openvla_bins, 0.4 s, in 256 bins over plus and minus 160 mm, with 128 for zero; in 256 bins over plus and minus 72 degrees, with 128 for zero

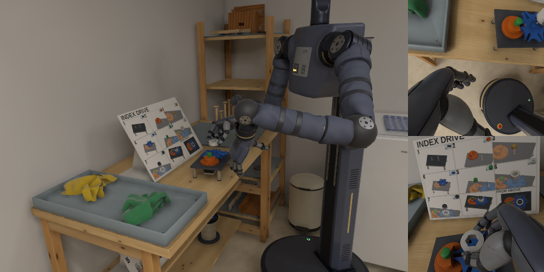R 43 20 1278, -44 85 -31, -76 -16 63, 23, tips 15 20 124, 15 72 125, 6 44 63, -10 42 56, -22 42 51. L 161 73 1010, 63 45 63, 74 -60 -32, 96, tips 15 12 123, 21 -106 124, 4 -106 125, -13 -107 122, -28 -104 102. Base. Camera 1375, -5 -95 -30

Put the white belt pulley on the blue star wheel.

129 133 130 128 126 128 22 128 128 128 128 128 128 128 128 128 128 128 128 128 128 128 128 128 128 128 128 128 255 128 128 128 128 128 128 128 128 128 128 128 128 128 128 128 128 128 128
